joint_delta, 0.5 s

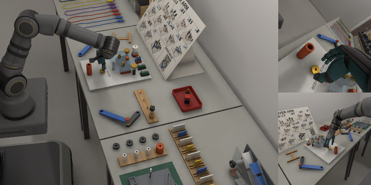R joints -33 20 -41 97 49 85 -121, 435 93 50, 1 1 -100, -17 98 1, 38, tips 13 14 105, 18 64 105, 3 64 105. Torso joints 345. Camera 353 -1159 1134, 14 69 -71, 99 -16 4

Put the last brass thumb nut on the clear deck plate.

R502507504505505492493500t500500500i500500500m500500500
